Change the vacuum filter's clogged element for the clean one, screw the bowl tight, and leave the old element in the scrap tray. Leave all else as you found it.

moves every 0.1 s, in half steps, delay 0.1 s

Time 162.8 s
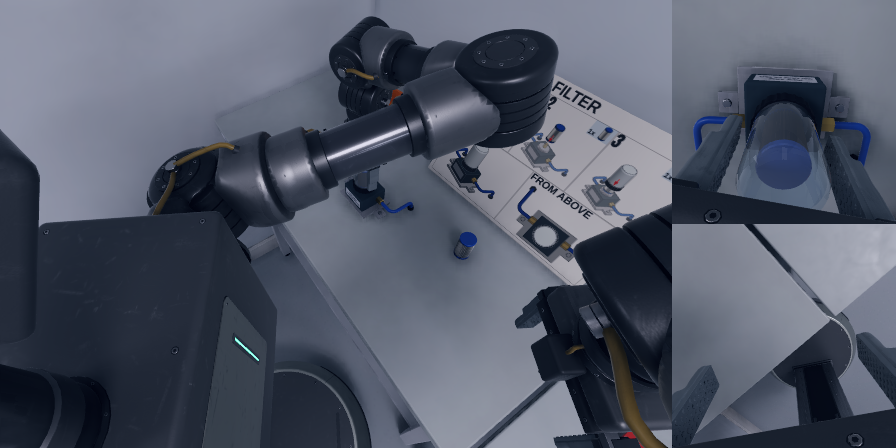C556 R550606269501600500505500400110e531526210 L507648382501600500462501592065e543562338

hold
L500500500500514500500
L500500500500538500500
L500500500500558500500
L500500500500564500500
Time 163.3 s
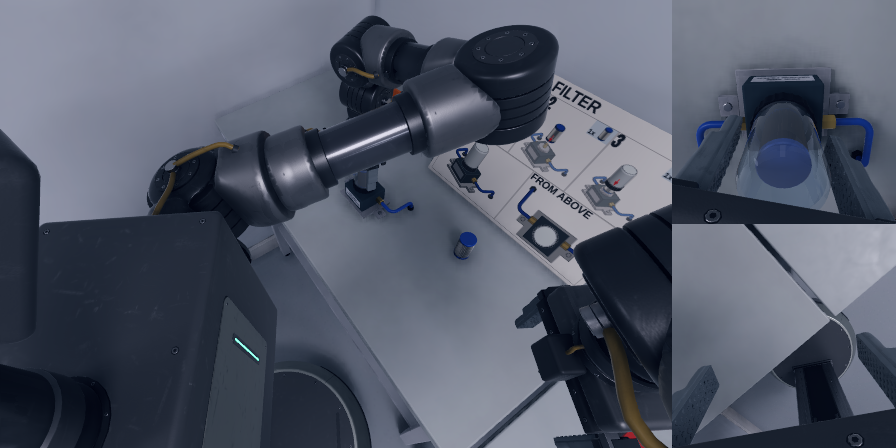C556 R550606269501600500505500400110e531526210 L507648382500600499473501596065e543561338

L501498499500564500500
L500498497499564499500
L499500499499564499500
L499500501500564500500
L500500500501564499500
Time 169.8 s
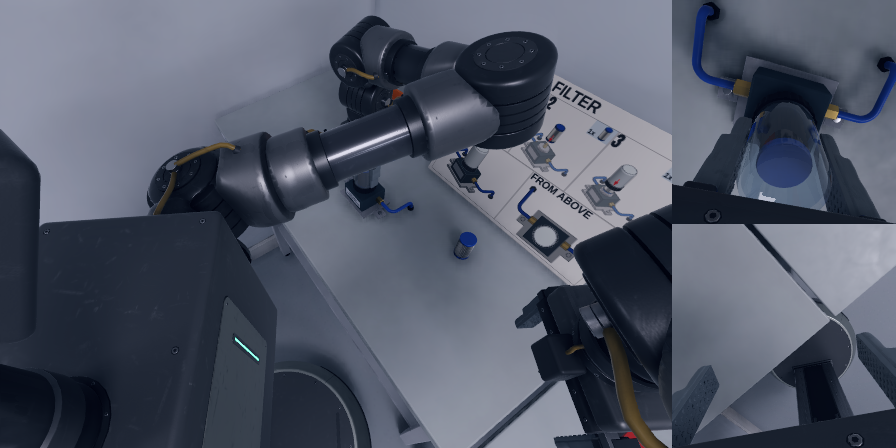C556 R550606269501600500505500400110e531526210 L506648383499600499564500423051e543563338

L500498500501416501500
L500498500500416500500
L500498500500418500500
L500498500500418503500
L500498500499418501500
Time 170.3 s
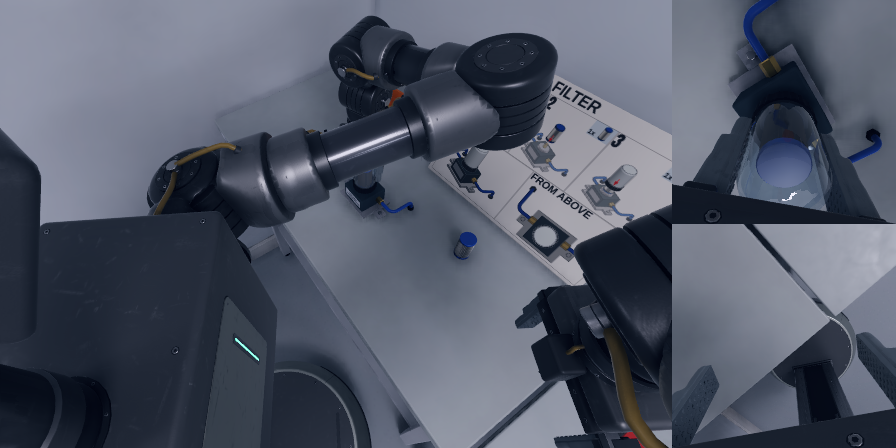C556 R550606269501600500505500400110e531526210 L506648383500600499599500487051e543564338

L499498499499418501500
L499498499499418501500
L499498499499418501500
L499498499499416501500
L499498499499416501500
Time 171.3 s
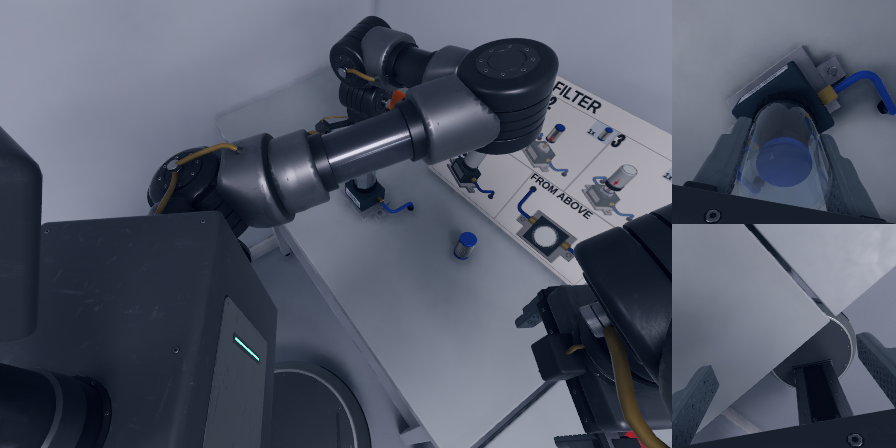C556 R550606269500600500505500400110e531526210 L507648382501600500520500598051e543565337

L499498499497418500500
L500498497497436500500
L500498497497466500500
hold
hold
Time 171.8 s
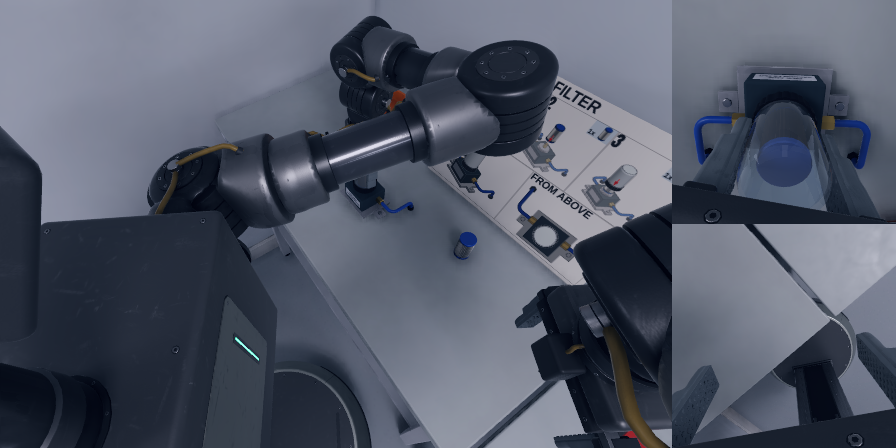C556 R550606270501600500505500400110e531526210 L507648383501600500462500592051e544565337

L499498499500500500500
hold
Le497488500
L499496499
Le496482499
L499500499e500500500
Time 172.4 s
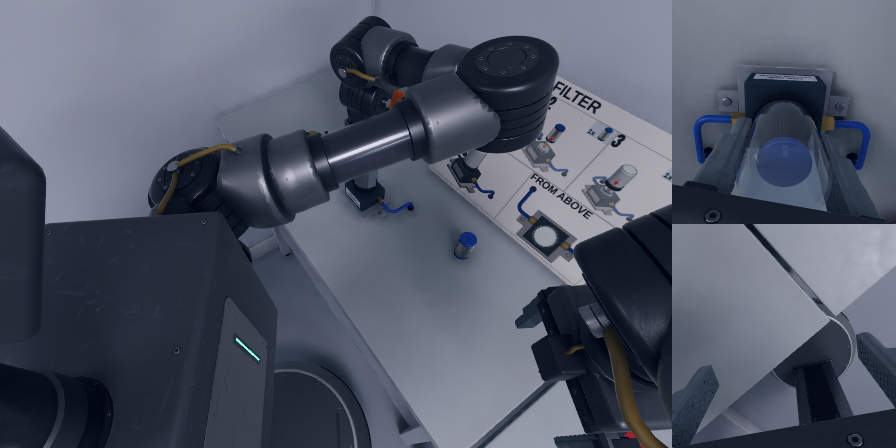C556 R551606269500600500505500400110e531526210 L507648383501600500462500592051e543564337

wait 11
L500498500
hold
hold
hold
hold
L500498500500500500514
hold
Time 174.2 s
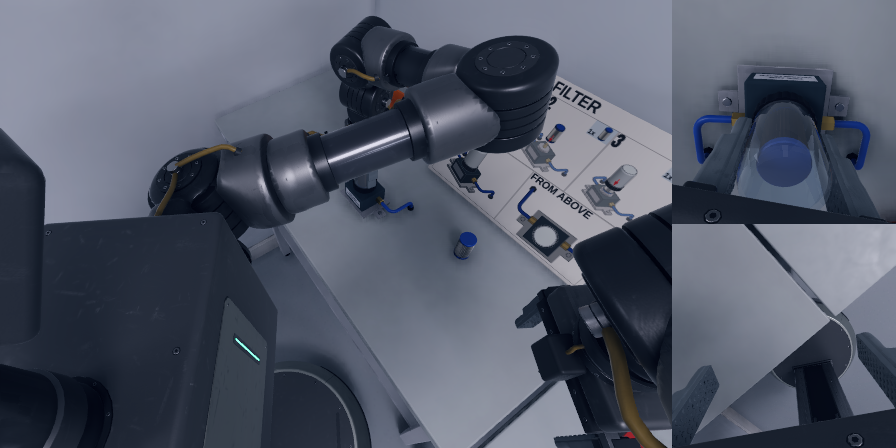C556 R550606269501600500505500400110e531526210 L507648383501600500462500592051e543564337

hold
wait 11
L499500499500500500493
hold
L500500500
L500500500500500500493
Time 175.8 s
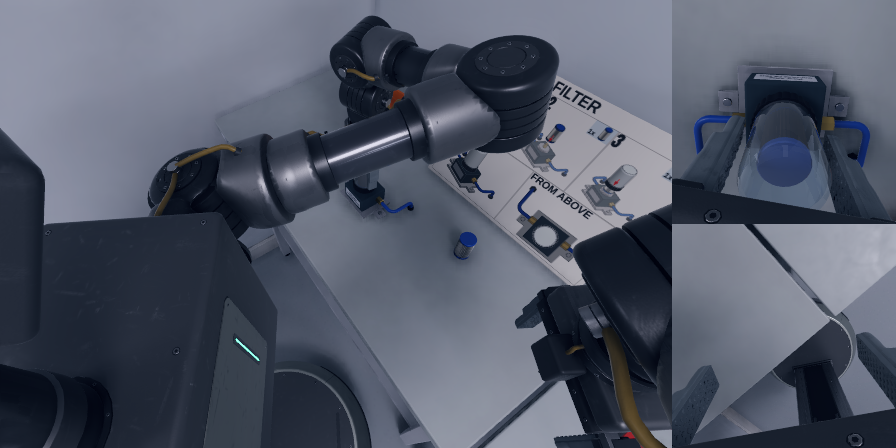C556 R550606269501600500505500400110e531526210 L507647382501600500462500592058e543564337

L500500500500500500493
L500500500500500500493
hold
hold
L500500500500500500493
L500500500500500500504
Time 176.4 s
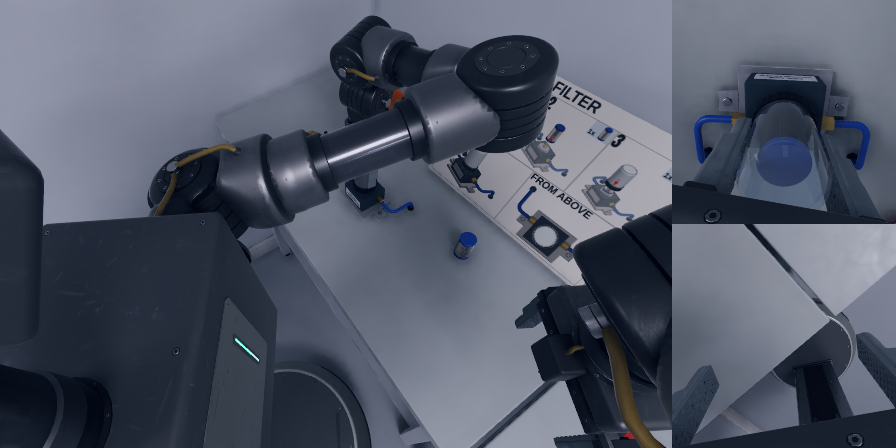C556 R550606269501600500505500400110e531526210 L507647383501600500462500592051e543564337

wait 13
L500500500500500500514
hold
hold
hold
hold
hold
hold
hold
hold
hold
hold
L500500500500506500500
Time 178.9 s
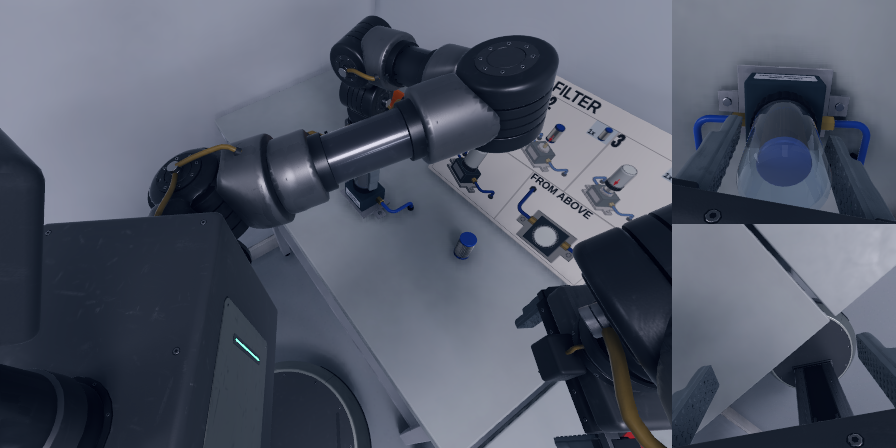C556 R550606269501600500505500400110e531526210 L507648383501600500462500592065e543564337

L500500500500528500500
L499500499500552500500
L499498499500562500500
L500498500500564500500
L500500500500564500500
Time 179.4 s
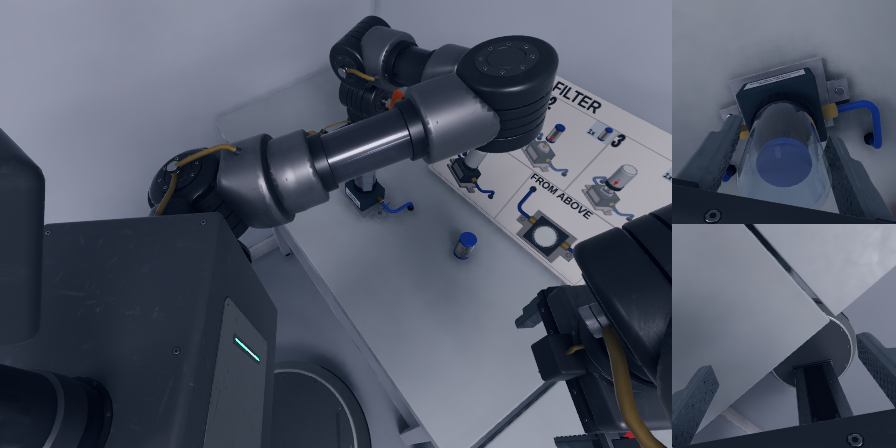C556 R550606269501600500505500400110e531526210 L507647382501600500497500600065e543564337

L500500500500564500500
L500500500501564501500
L500500500501564501500
L500500500500564500500
L500498500500564500500
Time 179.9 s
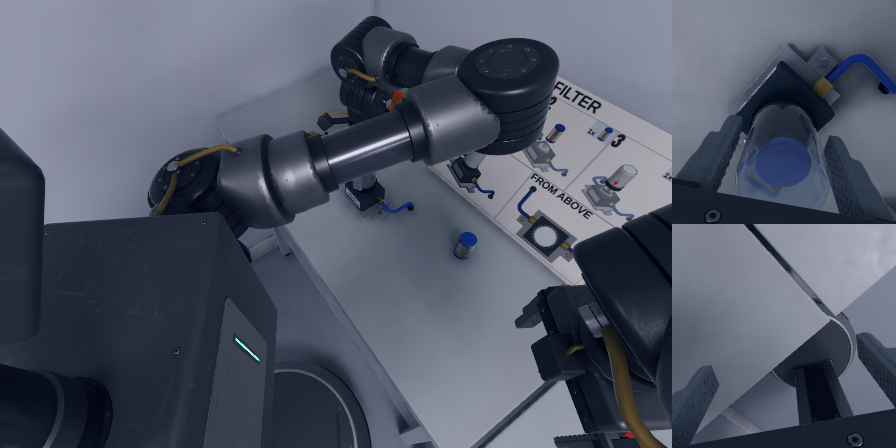C556 R550606269501600500505500400110e531526210 L507648383500600500552500585065e543564337

L500500500500564500500
L499500499500564500500
L499500499500564500500
L500498500500564500500
L500500500500564500500
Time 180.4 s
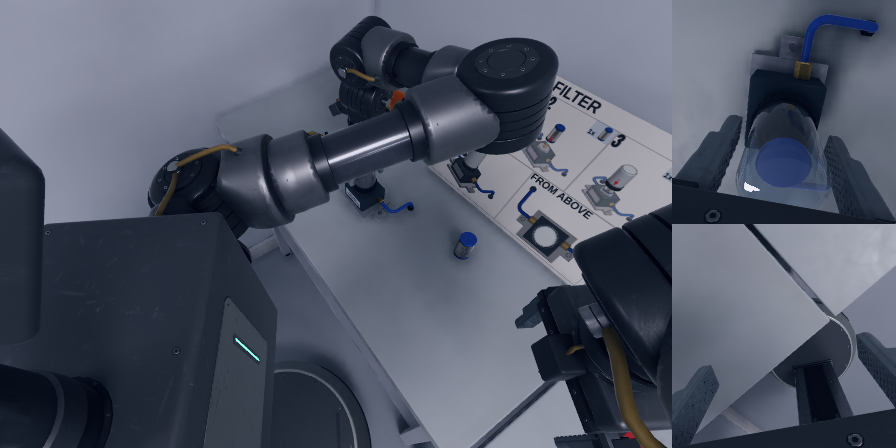C556 R550606269501600500505500400110e531526210 L507648383500600500591500542065e543564337

L500500500501564501500
L499500499501564501500
L499498499500564500500
L500500500500564500500
L500500500500564500500
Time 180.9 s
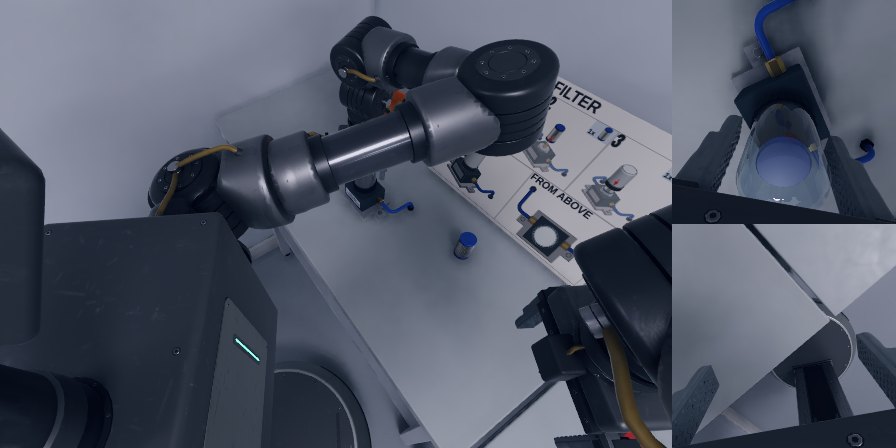C556 R550606269501600500505500400110e531526210 L506647383500600500599501486065e543565337

L500500500500564500500
L500500500500564500500
L500500500500564500500
L500500500500564500500
L500498500500564500500
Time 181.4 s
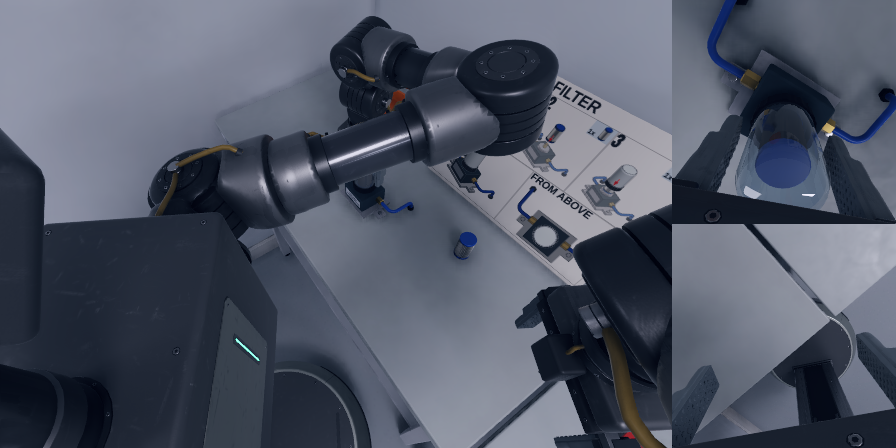C556 R550606269501600500505500400110e531526210 L507648383500600501575501434065e543565337

L500498500501564501500
L500500500501558501500
L499500499500536500500
hold
hold
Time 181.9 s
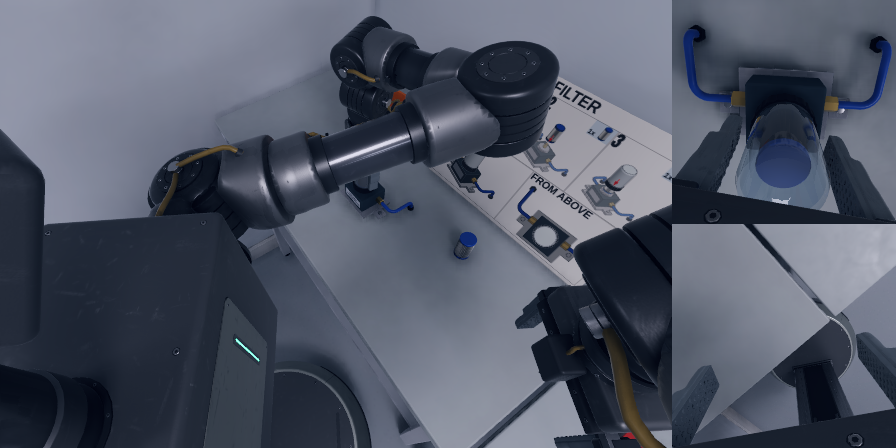C556 R550606269500600500505500400110e531526210 L507647383500600501538501408065e544565337

hold
L500500500500500500500
hold
hold
L500500500500500500493
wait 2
L500500500500500500493
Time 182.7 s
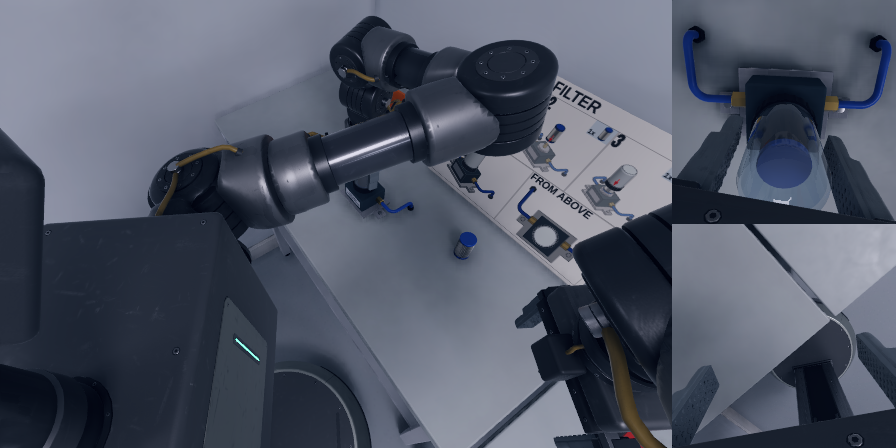C556 R550606269501600500505500400110e531526210 L507648383500600501538501408058e544565337

hold
L499500501500500500493
hold
hold
hold
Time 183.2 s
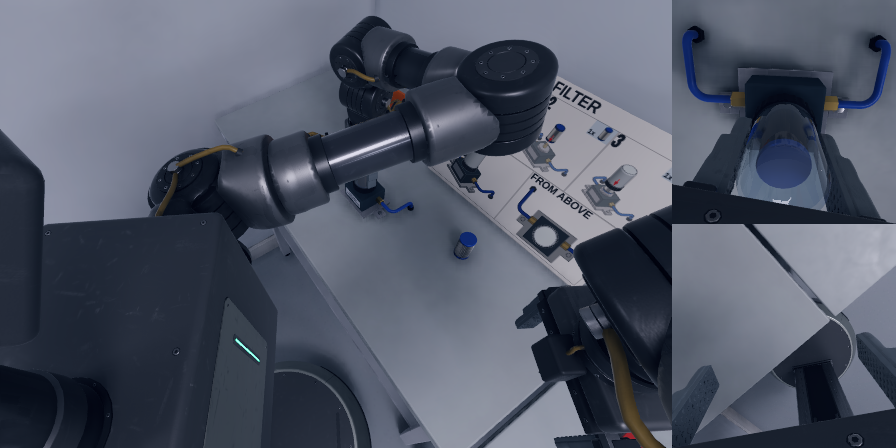C556 R550606269501600500505500400110e531526210 L507648383500600501538501408051e543565337

hold
hold
L500500500
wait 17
L500500500500496500500
L500500500500486500500
L500500500500474500500
L500498500500468500500
L500498500500468500500
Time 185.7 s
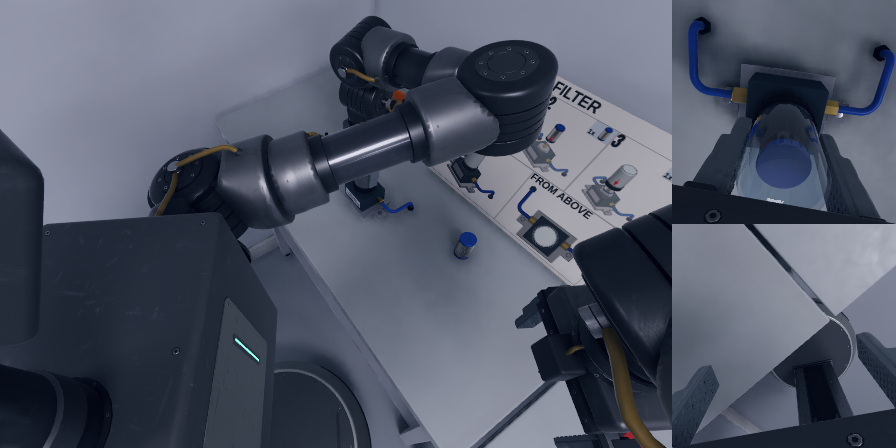C556 R550606269501600500505500400110e531526210 L507648383500600501549501413051e544565337

L500498500500468500500
L500498500500468500500
L500498500500468500500
L500498500500468500500
L500498500500468500500
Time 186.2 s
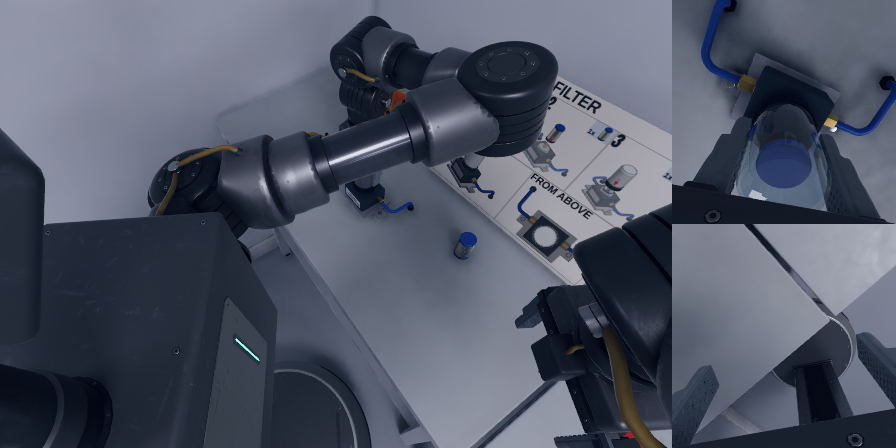C556 R550606269501600500505500400110e531526210 L507648383499600501572501431051e544565337

L500498500500468500500
L499498499500468500500
L499498499500468500500
L500498500500468500500
L500498500500468500500
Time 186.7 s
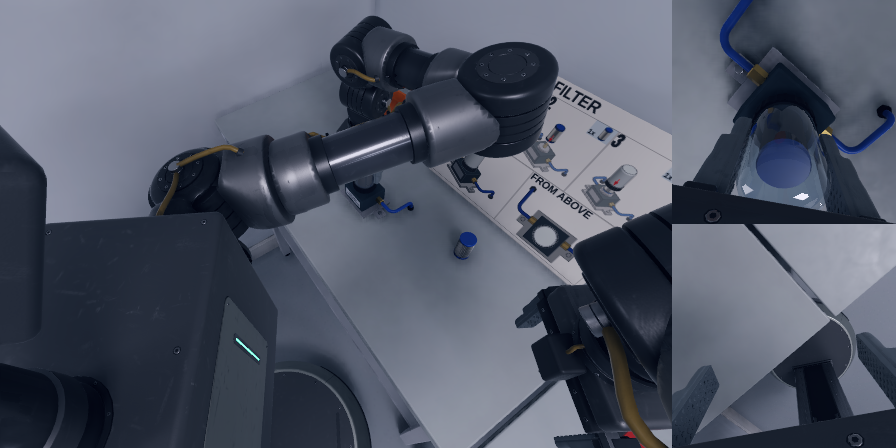C556 R550606269500600500505500400110e531526210 L506648383499600501589501455051e544566337

L500498500500468500500
L500498500500468500500
L499498499500468500500
L499498499500472500500
L500498500500482500500
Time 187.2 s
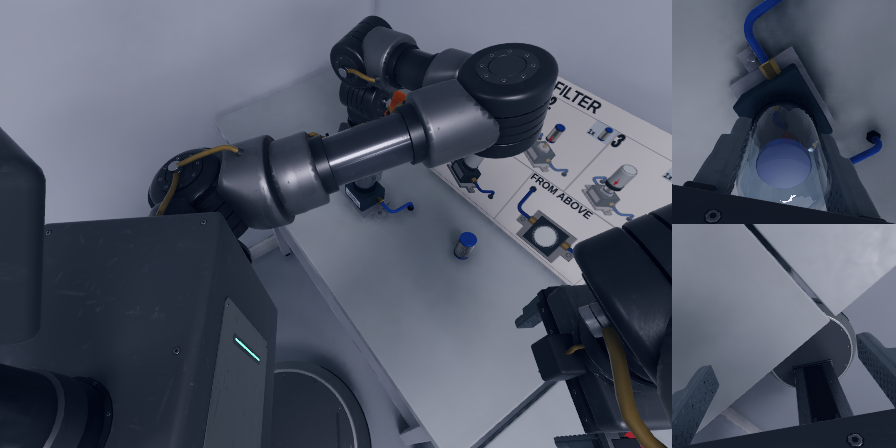C556 R550606269501600500505500400110e531526210 L506647383499600500598501482051e544566337

hold
hold
hold
L500498500500494500500
L499498499500466500500
L499498499500438500500
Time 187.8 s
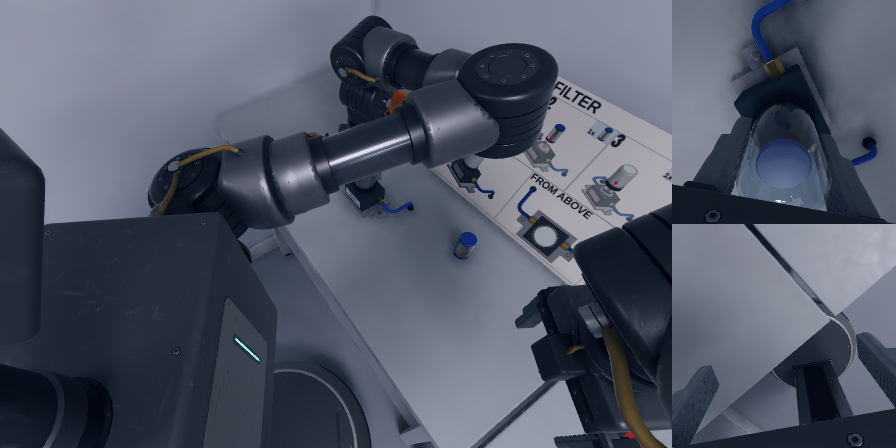C556 R550606269501600500505500400110e531526210 L506647383499600500599501489051e544566337

L499498499501426499500
L499498499501424499500
L500500500500422500500
L500500500499422499500
L500500500499424499500
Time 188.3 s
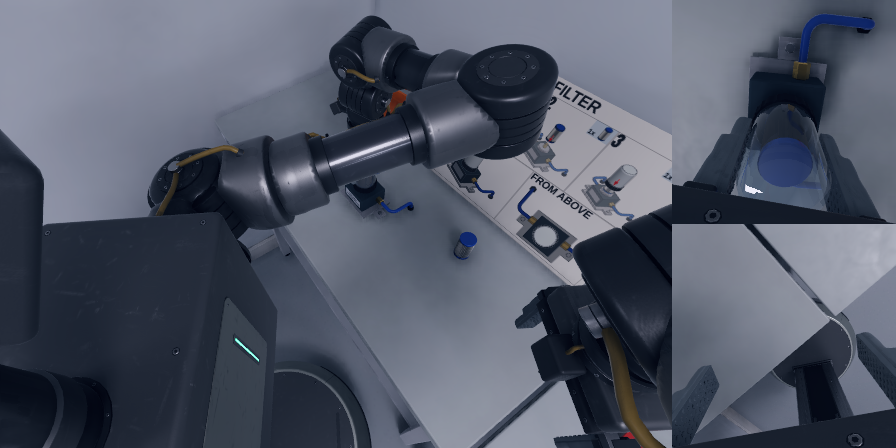C556 R550606269501600500505500400110e531526210 L506647383500600500587500550051e544566337

L499498499500424500500
L499498499500422500500
L501498499500422500500
L501500499500422500500
L500500500500424500500
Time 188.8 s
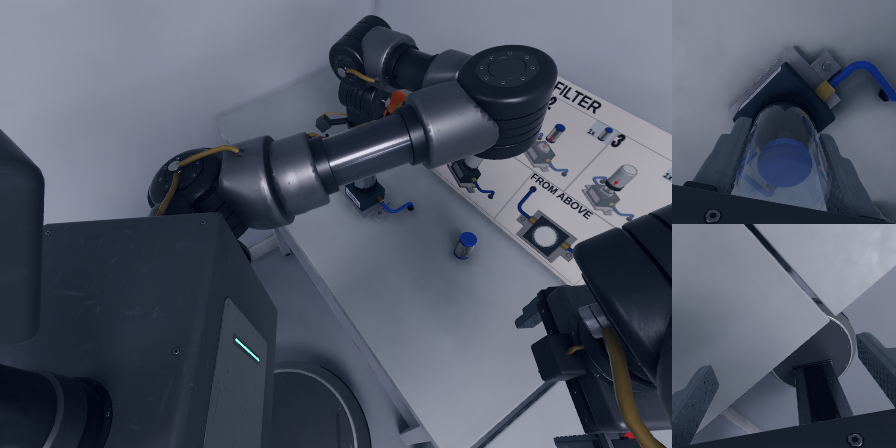C556 R550606269501600500505500400110e531526210 L506647382500600500535500594051e544567337

L500500500501424499500
L500498500501422499500
L501498499499430499500
L501498499499458499500
L500500500
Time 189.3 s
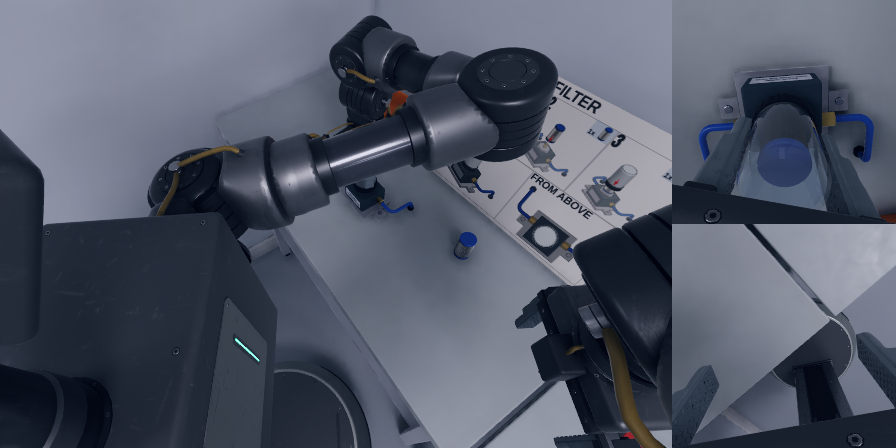C556 R550606269501600500505500400110e531526210 L507647382500600500468500595051e544567337

hold
L500500500500500500500
hold
hold
hold
L500498500e497490500
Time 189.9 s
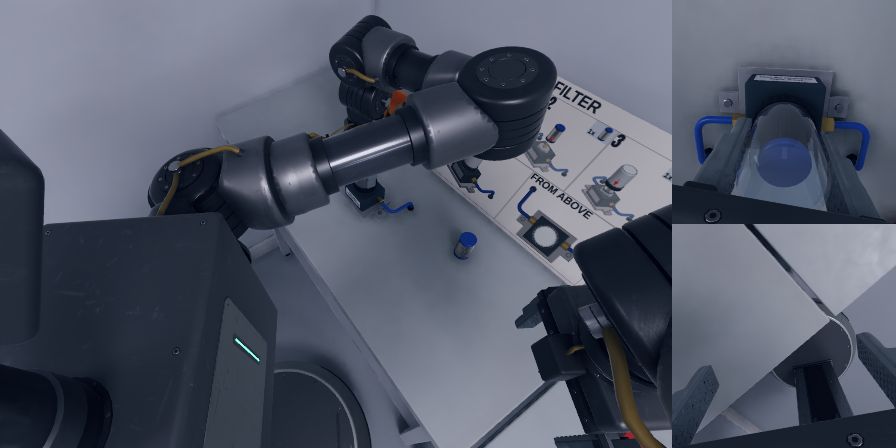C556 R550606269501600500505500400110e531526210 L507647382501600500462500592051e544567337

hold
L500496500e497482500
hold
L500498500e496482499
L499498499
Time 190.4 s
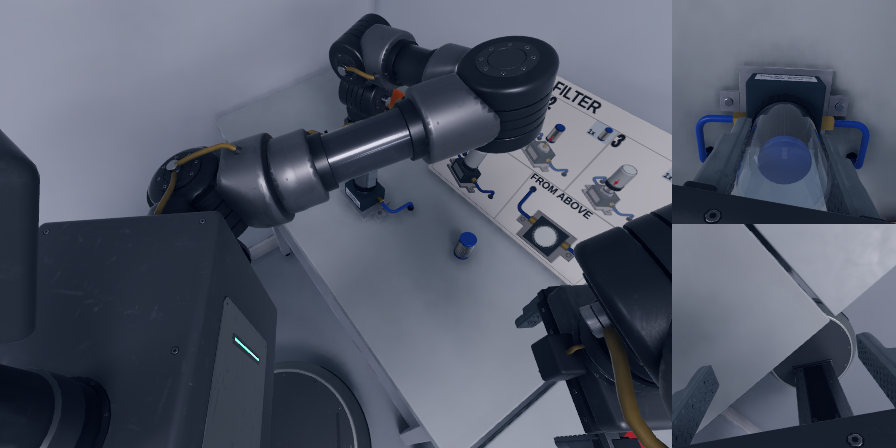C556 R550606269501600500505500400110e531526210 L507647382501600500462500592051e543564337

Le496482499
L500496500
L500496500e496482502
hold
Le494484500
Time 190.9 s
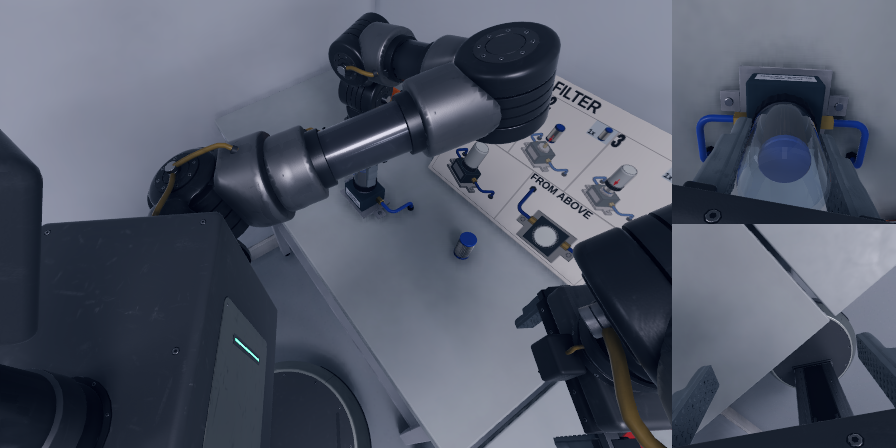C556 R550606269500600500505500400110e531526210 L507646382501600500462501592051e542560337

L500498500
hold
hold
hold
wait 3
L499484499e491468498
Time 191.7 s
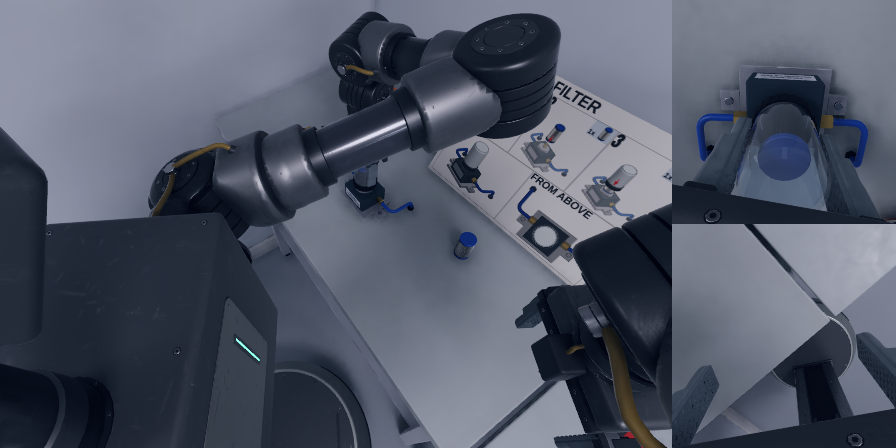C556 R550606269501600500505500400110e531526210 L507646382501600500462500592051e542558337

L499466499e483442493
L500448497
L500436497
L501432499
L500434503
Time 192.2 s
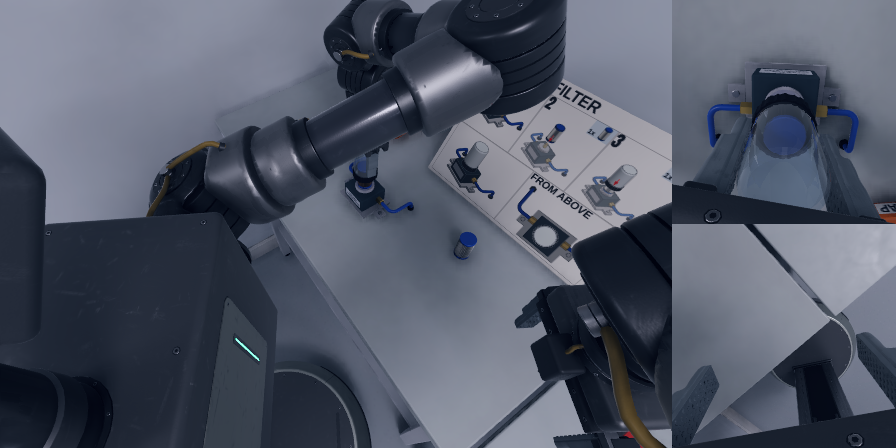C556 R550606269501600500505500400110e531526210 L507636382501600500462500592051e538546334

L492438515e474446496
L482446529
L476466545
L471490557
L469504563
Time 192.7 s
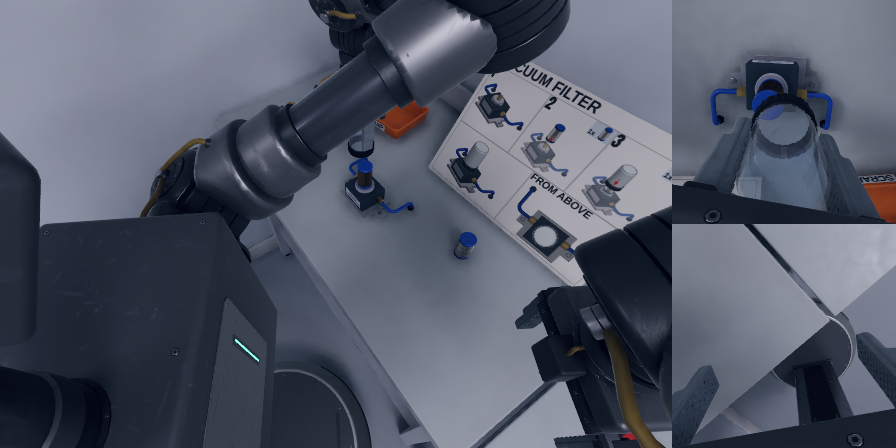C556 R550606269501600500505500400110e531526210 L504622387501600500462501592051e532535336

L469508563
L468508560
L467506559
L467506559
L467508559
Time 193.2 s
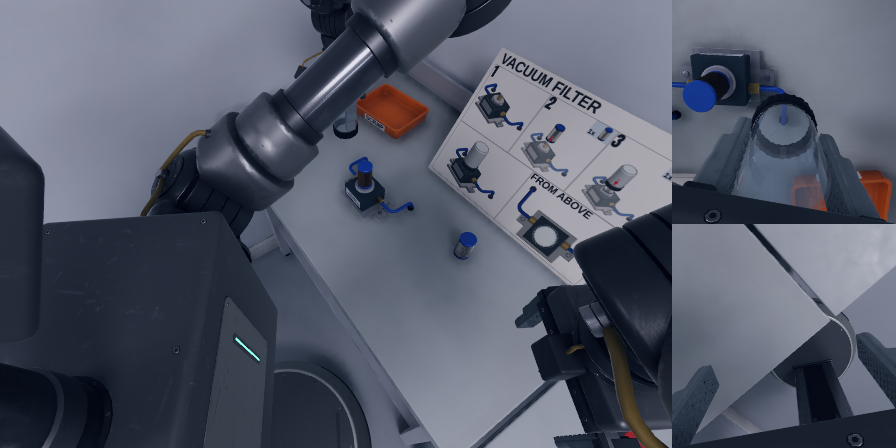C556 R550606269501600500505500400110e531526210 L496624404501600499462501592051e527536354

L467508559
L468512557
L471524551
L476540540
L483556522
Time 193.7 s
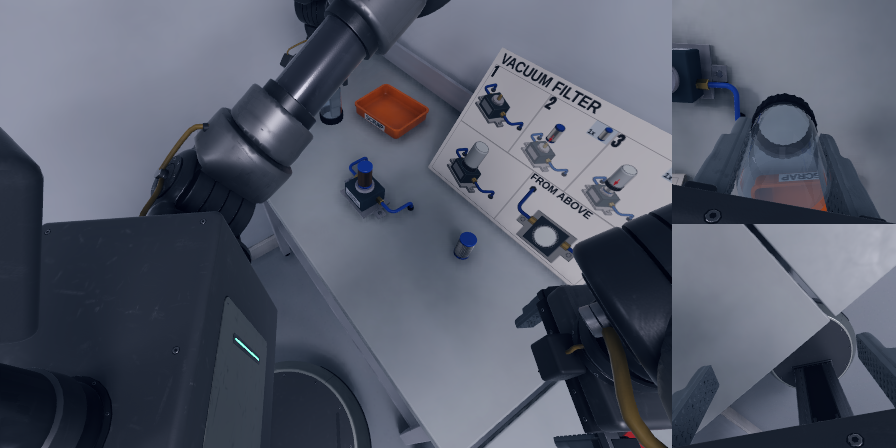C556 R550606269501600500505500400110e531526210 L488627419501600499462501592051e519539369

L492564509
L497568500
L499570499
L499570499
L499566499
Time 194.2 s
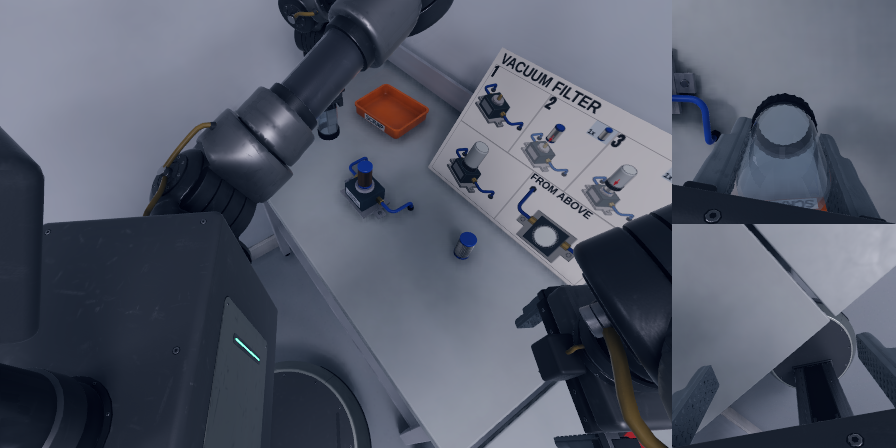C556 R550606269501600500505500400110e531526210 L485644422501600500462501592051e519550377

L499552499
L500536500
L501516499
L501504499
hold
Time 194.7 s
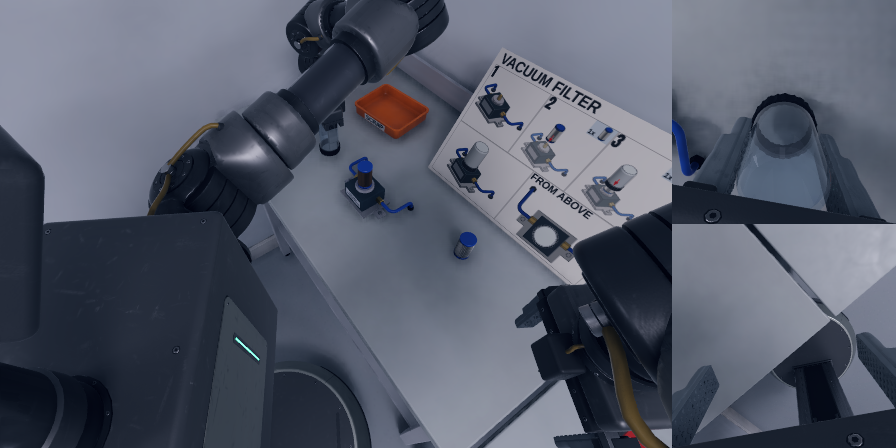C556 R550606270501600500505500400110e531526210 L485656422501600500462500592051e520558381

hold
hold
L500504500
L500508500
L500510500
L500510500
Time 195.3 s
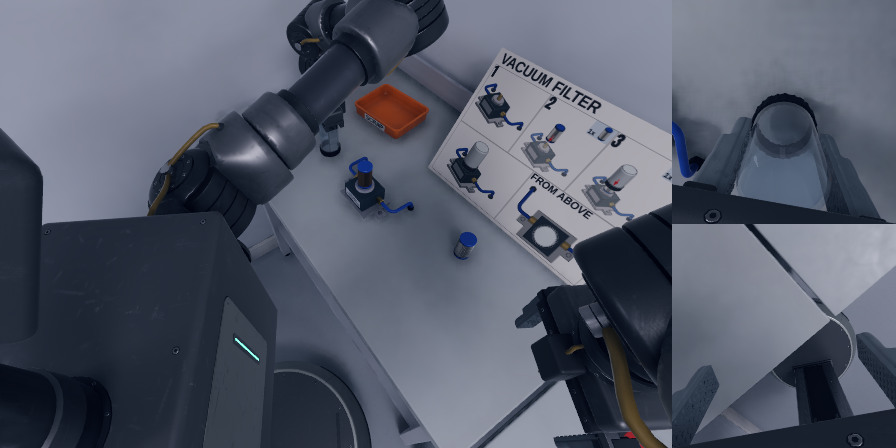C556 R550606269501600500505500400110e531526210 L485657422501600500462500592051e520559381

L501508499
L501508499
L501506499
L500506500
L500504500
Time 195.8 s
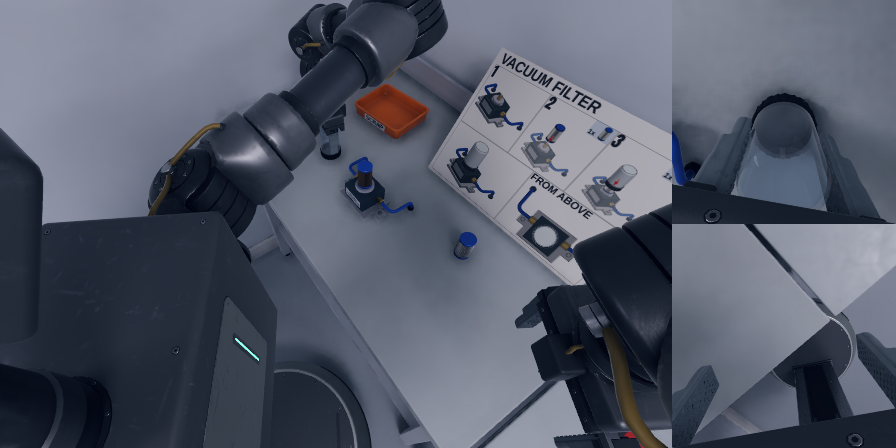C556 R550606269501600500505500400110e531526210 L485660422501600500462500592051e520560381

L499504499
L499506499
L500500500
hold
L500500500
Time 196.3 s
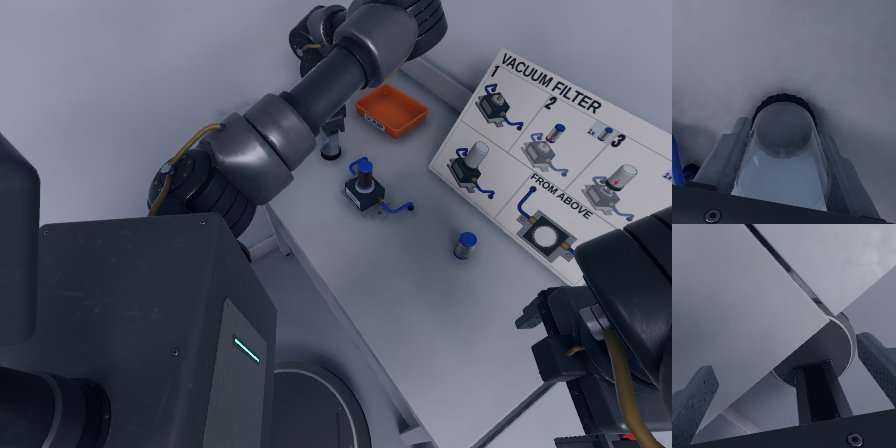C556 R550606269501600500505500400110e531526210 L485660422501600500462500592051e520561382

hold
hold
hold
L499500499500500500524
hold
hold
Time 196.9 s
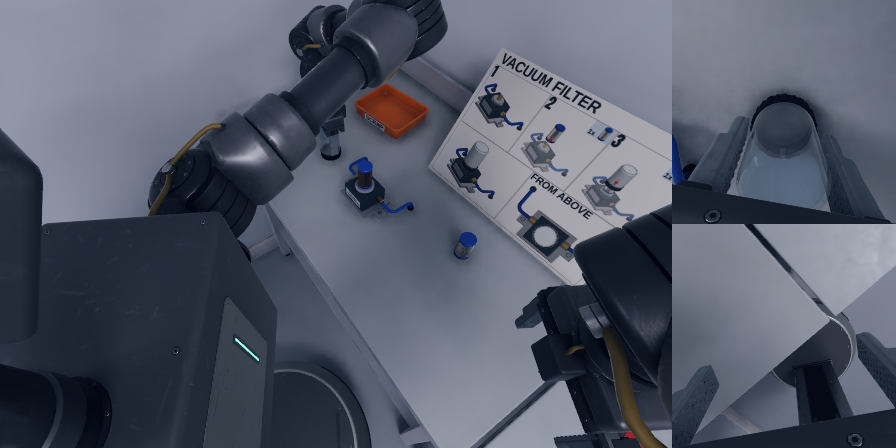C556 R550606269501600500505500400110e531526210 L485660422501600500462500592062e520561382

hold
L500496500
L500486500
L501472501
L501454501
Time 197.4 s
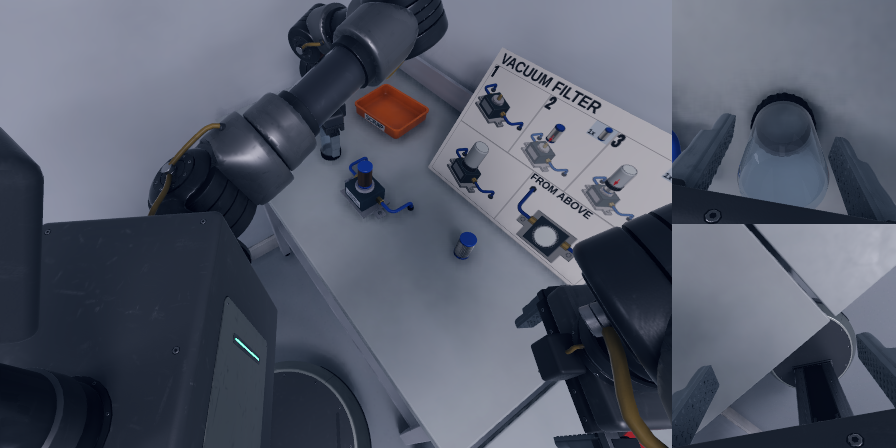C556 R550606270501600500505500400110e531526210 L485658422501600500462500592075e520560381

L500440500
L499436499
L497440500
L499454499
L500468500
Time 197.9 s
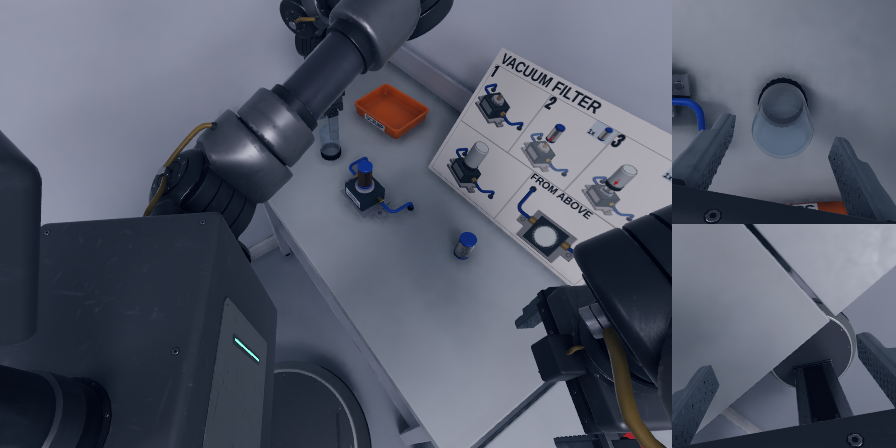C556 R550606269501600500505500400110e531526210 L485644422501600500462500592075e519550378

hold
L500496500
hold
hold
L502486491500506500500
L507472483500514500500
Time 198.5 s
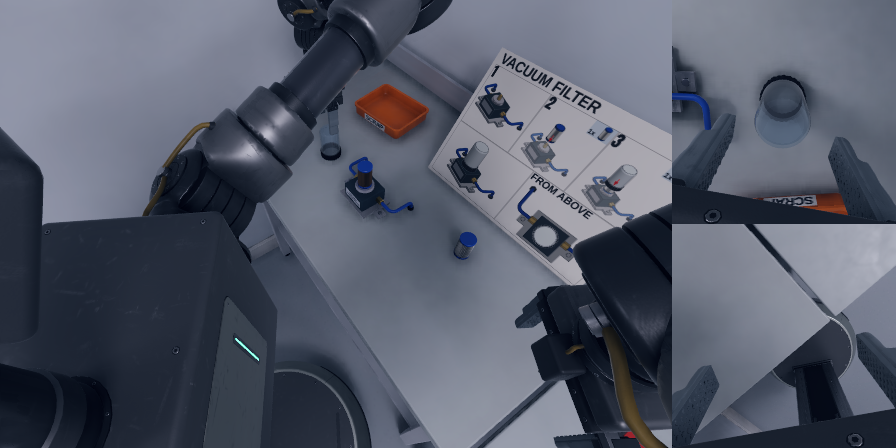C556 R550606269501600500505500400110e531526210 L485641422501600500462500593075e519548377

L513460474500522500500
L516454469500528500500
L523458459500530500500
L528470450500530500493
L531486444500530500500e521474443
